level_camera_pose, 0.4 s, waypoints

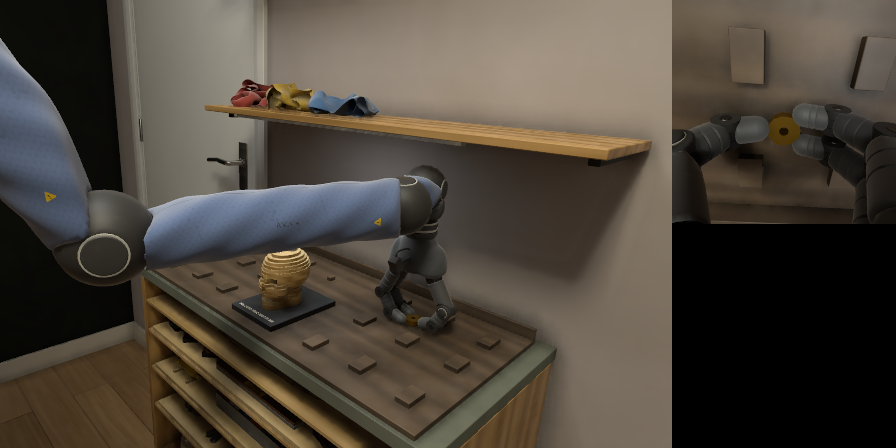R 163 427 816, 1 100 2, -71 0 70, 20, tips 0 -25 159, 15 17 161, -15 19 161. Base. Camera 441, 1 28 96, 100 -4 0
R541607454501600502429500570020t500500500i500500500m500500500 B500500500

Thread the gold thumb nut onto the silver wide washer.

R541607454501600502429500570003t500506497i500499498m500496498
